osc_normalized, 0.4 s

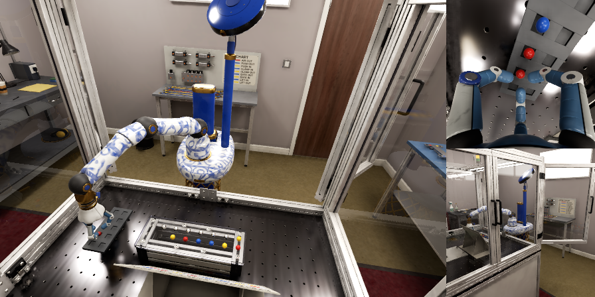R 603 -315 885, 0 0 -100, 24 97 0, 27, tips 0 -22 133, 19 11 133, -19 11 133. Base. Camera 1169 209 1682, -85 -5 -52, -9 100 5

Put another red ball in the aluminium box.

[0.002, 0.006, -0.122, 0.000, 0.000, 0.000, 0.61, 0.000, 0.000, 0.000, 0.000, 0.000, 0.000, 0.000, 0.000, 0.000, 0.000, 0.000, 0.000]
